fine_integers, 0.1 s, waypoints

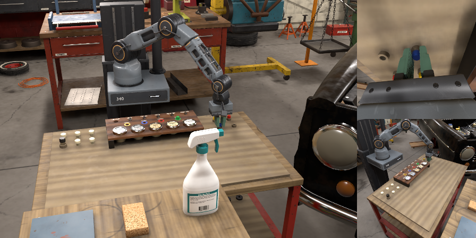R 427 388 40, 1 0 -100, 5 -100 0, 15. Base. Camera 1925 -62 845, -88 15 -45, 17 98 0
42711,38787,3989,-31389,-788,-84,1550,0,0,0

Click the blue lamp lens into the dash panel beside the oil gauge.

42721,38811,4725,-31383,-792,-93,646,0,0,-3
